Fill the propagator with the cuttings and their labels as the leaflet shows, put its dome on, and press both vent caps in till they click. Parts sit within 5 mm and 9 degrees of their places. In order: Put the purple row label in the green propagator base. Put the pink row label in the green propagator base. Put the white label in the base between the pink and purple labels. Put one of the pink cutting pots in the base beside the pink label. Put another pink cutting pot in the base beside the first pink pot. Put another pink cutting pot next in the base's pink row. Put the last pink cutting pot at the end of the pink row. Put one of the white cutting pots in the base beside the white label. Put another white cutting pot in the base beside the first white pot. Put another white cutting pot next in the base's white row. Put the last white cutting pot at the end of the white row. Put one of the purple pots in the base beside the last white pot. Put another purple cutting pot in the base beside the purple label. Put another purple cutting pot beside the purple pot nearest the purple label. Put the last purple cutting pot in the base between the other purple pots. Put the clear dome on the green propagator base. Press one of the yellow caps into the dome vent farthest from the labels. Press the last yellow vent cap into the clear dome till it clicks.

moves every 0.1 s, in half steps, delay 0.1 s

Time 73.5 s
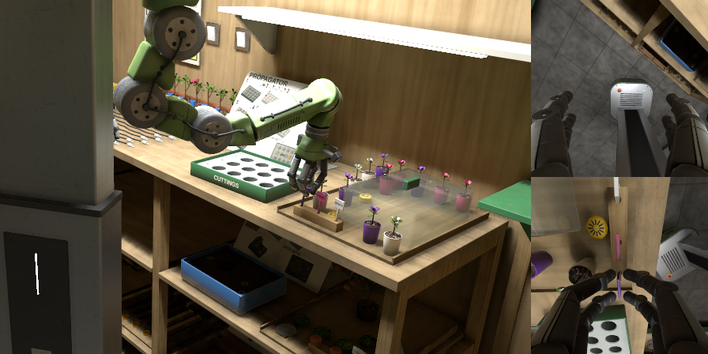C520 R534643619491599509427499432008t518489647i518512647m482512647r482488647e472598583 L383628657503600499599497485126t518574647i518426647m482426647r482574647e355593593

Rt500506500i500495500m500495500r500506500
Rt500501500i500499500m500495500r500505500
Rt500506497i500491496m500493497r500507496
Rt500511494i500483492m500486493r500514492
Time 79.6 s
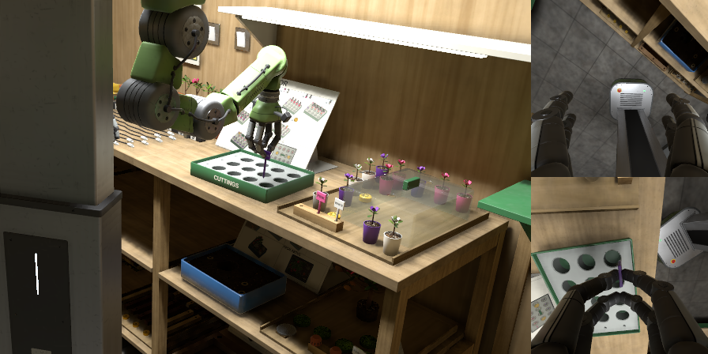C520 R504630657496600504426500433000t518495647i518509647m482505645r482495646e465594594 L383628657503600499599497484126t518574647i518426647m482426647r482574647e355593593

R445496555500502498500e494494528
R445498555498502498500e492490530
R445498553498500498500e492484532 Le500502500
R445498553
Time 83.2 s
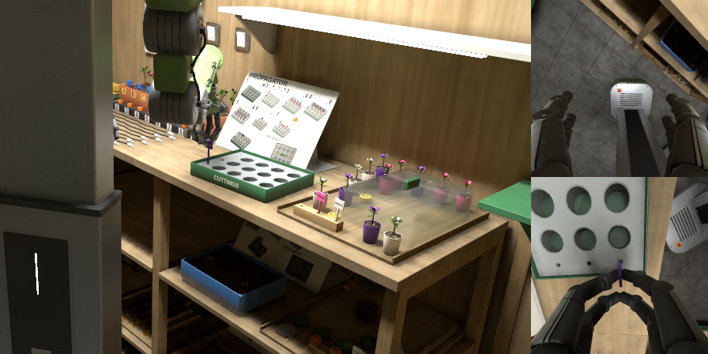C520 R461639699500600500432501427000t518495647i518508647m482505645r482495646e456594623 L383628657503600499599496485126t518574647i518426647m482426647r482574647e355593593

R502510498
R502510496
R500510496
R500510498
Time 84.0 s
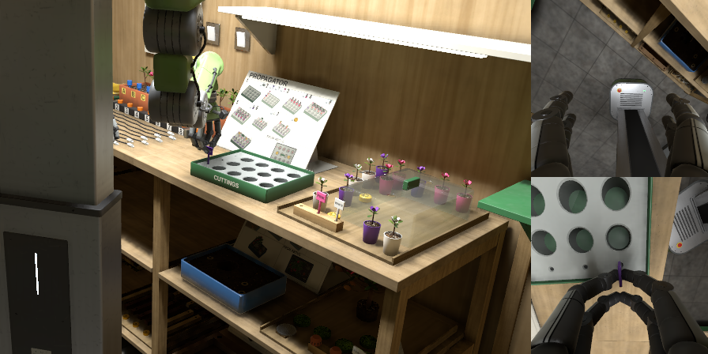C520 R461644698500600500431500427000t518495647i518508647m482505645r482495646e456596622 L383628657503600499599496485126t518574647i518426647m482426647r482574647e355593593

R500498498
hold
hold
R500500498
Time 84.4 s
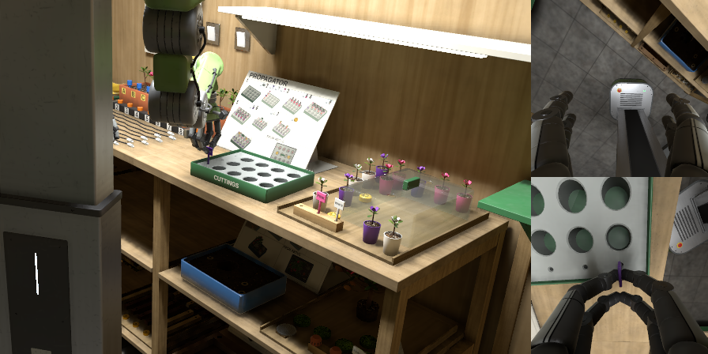C520 R461644699500600500431500427000t518495647i518508646m482505645r482495646e456596622 L383628657503600499599496485126t518574647i518426647m482426647r482574647e355593593

hold
hold
Rt500514493i500479489m500482491r500518490
Rt500505498i500491497m500493497r500507497
Rt500499500i500501500m500501500r500499500
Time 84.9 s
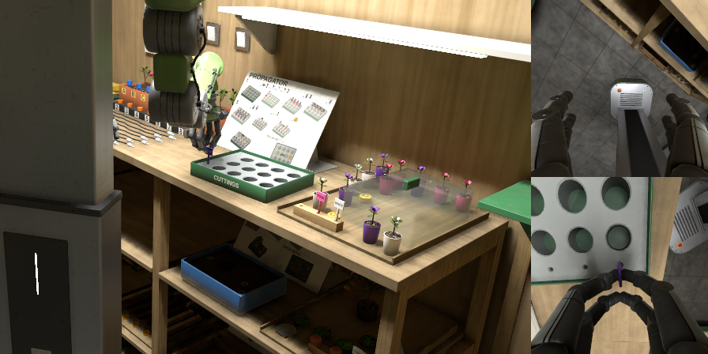C520 R461644699500600500431500427000t518495647i518508647m482505645r482495646e456596622 L383628657503600499599496485126t518574647i518426647m482426647r482574647e355593593

Rt500499500r500499500
Rt500499500i500501500m500501500r500499500
Rt500498500i500502500m500502500r500498500
Rt500494500i500505500m500505500r500496500
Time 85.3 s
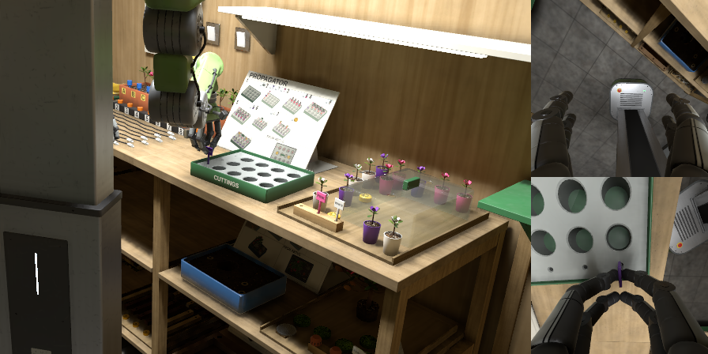C520 R461644699500600500431500427003t518492647i518511647m482508646r482493646e456596622 L383628657503600499599496485126t518574647i518426647m482426647r482574647e355593593

Rt500492499i500508499m500507500r500493500
Ri500505499r500493500
Ri500501500
Rm500502500
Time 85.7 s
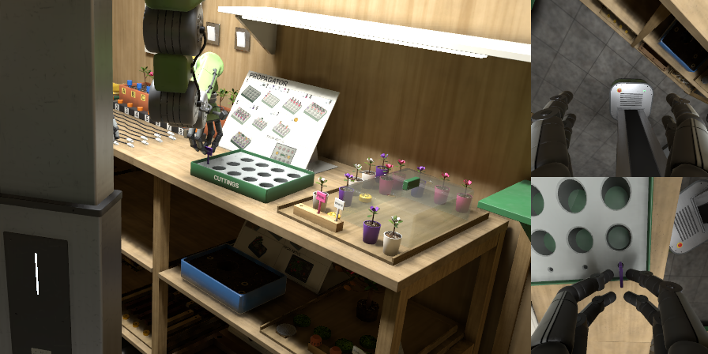C520 R461644699500600500431500427017t518484646i518517646m482514646r482486646e456596622 L383628657503600499599496485126t518574647i518426647m482426647r482574647e355593593

hold
hold
hold
R500486498
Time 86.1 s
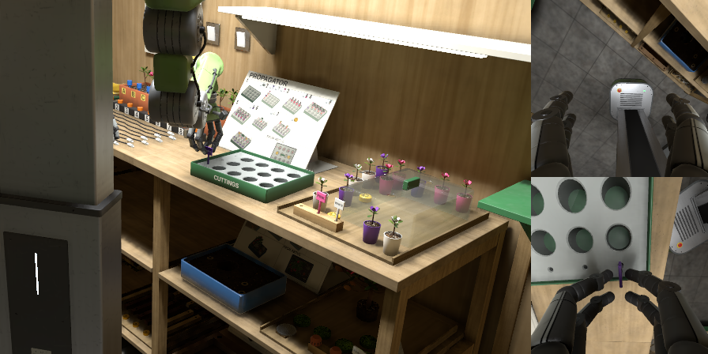C520 R461644699500600500431500427016t518484646i518516647m482515646r482485646e456596622 L383628657503600499599496485126t518574647i518426647m482426647r482574647e355593593

R500474498
R500458496
R502452492
R518454478
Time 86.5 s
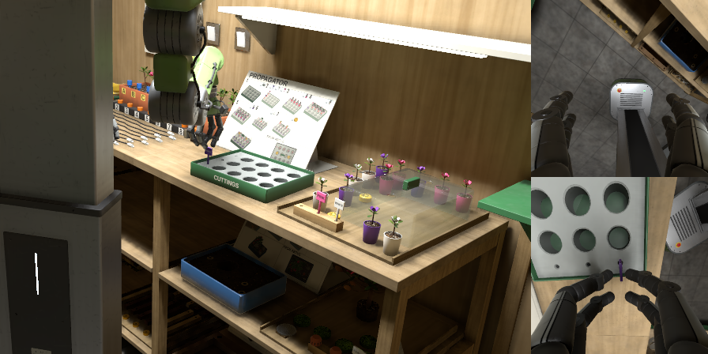C520 R462638698500600501431501427016t518484646i518516647m482515646r482485646e456594622 L383628657503600499599496485126t518574647i518426647m482426647r482574647e355593593

R536464462
R551482447
R557492441
R559500437
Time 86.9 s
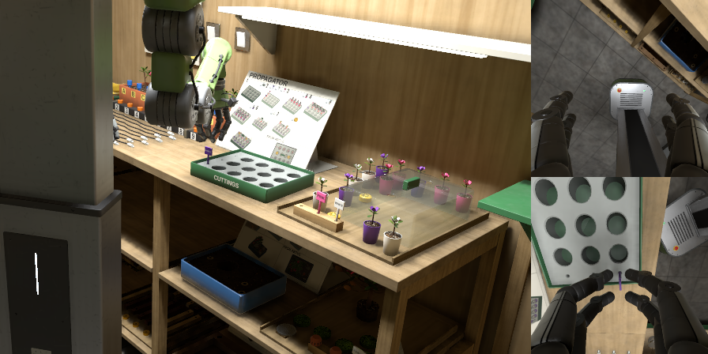C520 R469632690500600501431501427016t518484646i518516647m482515646r482485646e458592617 L383628657503600499599496485126t518574647i518426647m482426647r482574647e355593593

R559500439i500501500m500501500r500499500
R561502439498502500500
R561502439
R559502437
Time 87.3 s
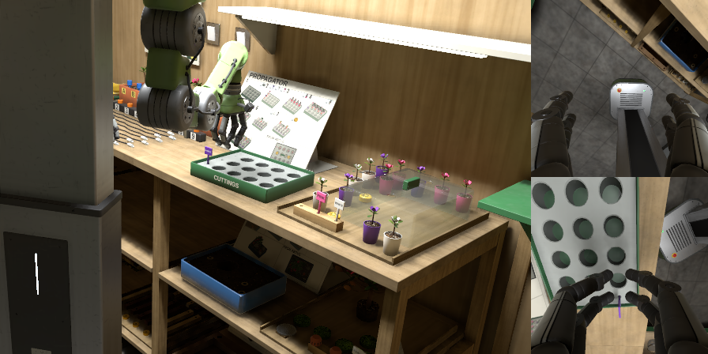C520 R482632678500600501431500428017t518484646i518516647m482516646r482484646e461593608 L383628657503600499599496485126t518574647i518426647m482426647r482574647e355593593

R559500437498502500500t500499500
R559500439
R561500441500502500500
R561500441
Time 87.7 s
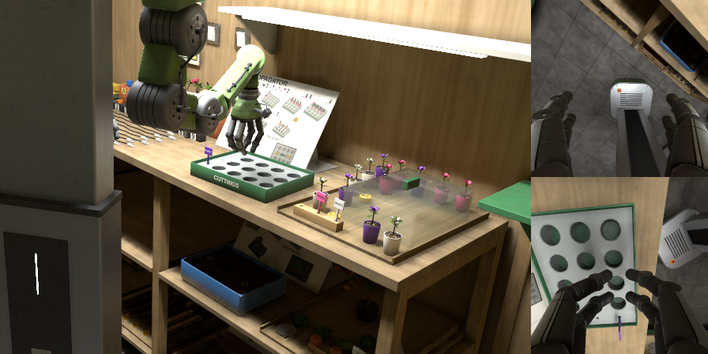C520 R494633666499600501430500429018t518483646i518517647m482516646r482484646e463593599 L383628657503600499599496485126t518574647i518426647m482426647r482574647e355593593

R559498439498502498500
R557498441498502498500
R557498441
R557496439500502500500
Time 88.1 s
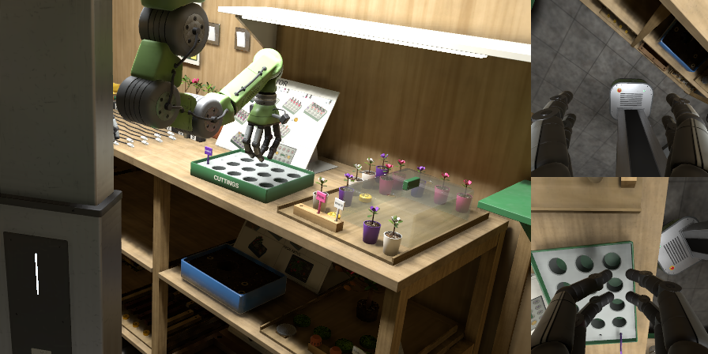C520 R506633654499600501429500429018t518483646i518517647m482516646r482484646e464593593 L383628657503600499599496485126t518574647i518426647m482426647r482574647e355593593

R555498437498504500500
R553498439
R553500437
R555498435500502498500e510504486
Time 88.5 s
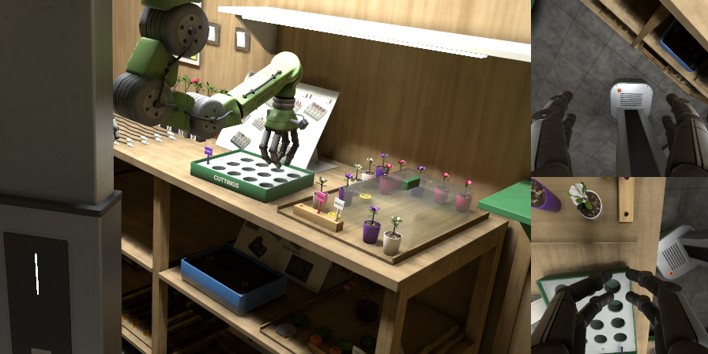C520 R518633641499600500428500431018t518483646i518517647m482516646r482484646e466592589 L383628657503600499599496485126t518574647i518426647m482426647r482574647e355593593

R555498433
R553500433
R551498433
R549500432
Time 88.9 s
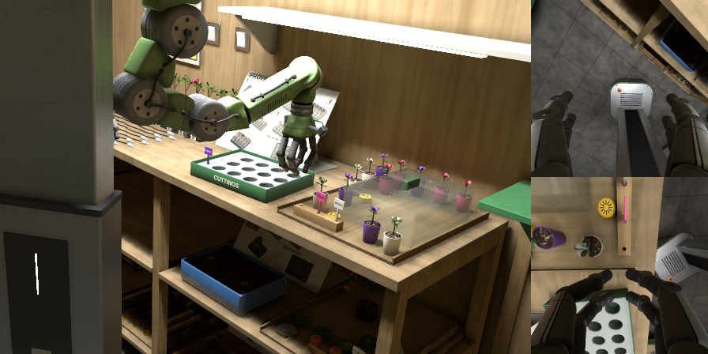C520 R529633628499600501427500431018t518483646i518517647m482516646r482484646e468592586 L383628657503600499599496484126t518574647i518426647m482426647r482574647e355593593

R547502434
R543506442
R534510452
R522514468
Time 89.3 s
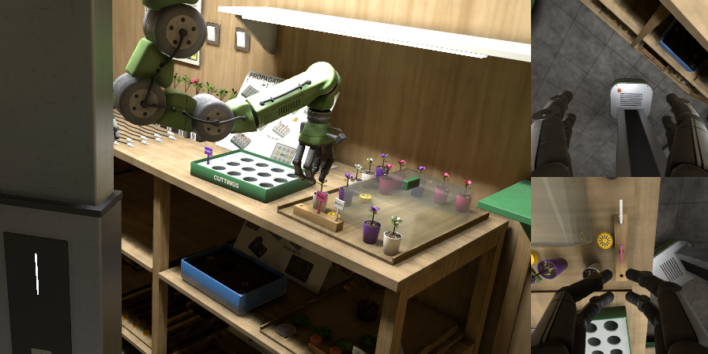C520 R539634615499600501427500431018t518483646i518517647m482516646r482484646e472591584 L383628657503600499599496485126t518574647i518426647m482426647r482574647e355593593

R512518482
R504512492
hold
hold
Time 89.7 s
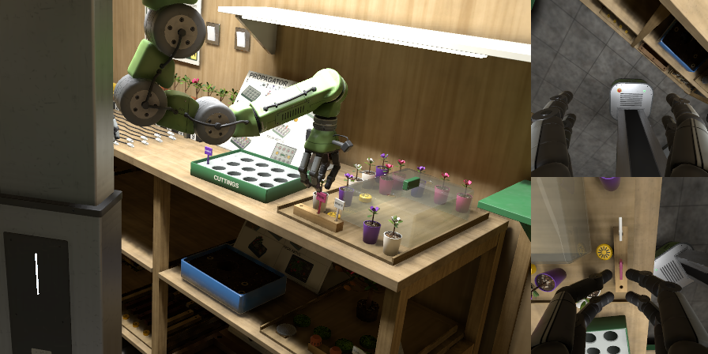C520 R542637612500600501427500431018t518483646i518517647m482516646r482484646e473593583 L383628657503600499599497485126t518574647i518426647m482426647r482574647e355593593

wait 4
R496498500
hold
hold
hold
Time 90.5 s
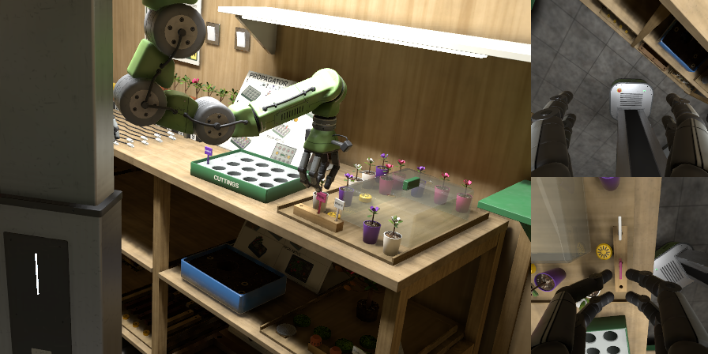C520 R541637612500600500427500431018t518483646i518517647m482516646r482484646e473593583 L383628657503600499599497485126t518574647i518426647m482426647r482574647e355593593

R498502498500500502500
R498504498
R498508496502500502500
R498510496504500502500i500499500m500501500
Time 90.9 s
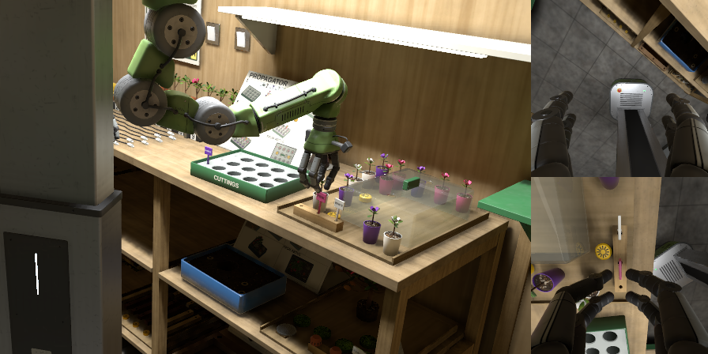C520 R541637612499600500427499431018t518483646i518517647m482516646r482484646e473593583 L383628657503600499599497485126t518574647i518426647m482426647r482574647e355593593

R498512496504500504500t500503499i500494498m500496499r500505499
R498514498504500504500t500501500i500499500m500500501r500500501
R496514498504500504500i500501500r500499500
R496512498504500502500t500499501i500502501m500501501r500499501
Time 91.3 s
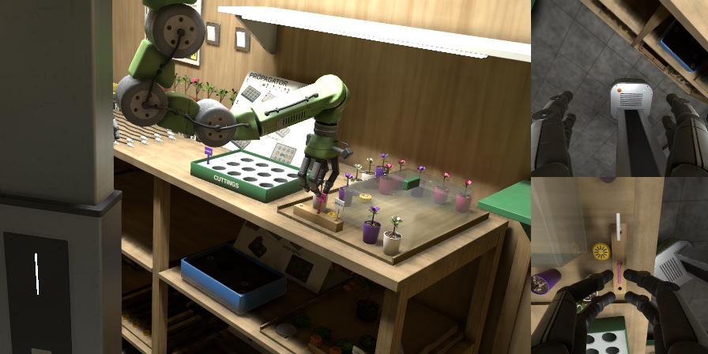C520 R541640612496600503427499431014t518484646i518514646m482515646r482485646e474594583 L383628657503600499599497485126t518574647i518426647m482426647r482574647e355593593

R498508498r500499500
R498506498502500502500i500501500
R498502498
hold
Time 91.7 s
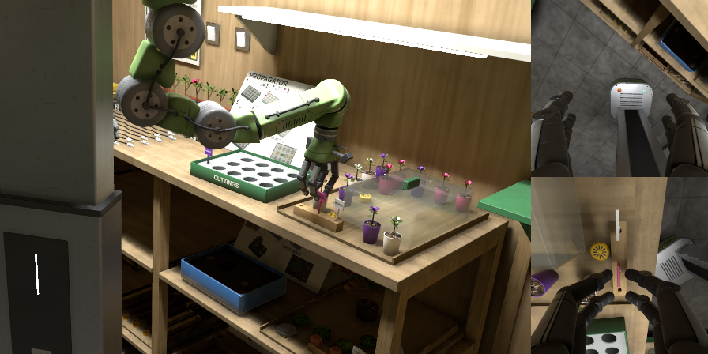C520 R541642612494600505427499431016t518484647i518516647m482516647r482484647e474595583 L383628657503600499599497485126t518574647i518426647m482426647r482574647e355593593

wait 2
Rt500506500i500495500m500494500r500505500
hold
Rt500506500m500494500r500505500
Rt500506500i500495500m500494500r500505500
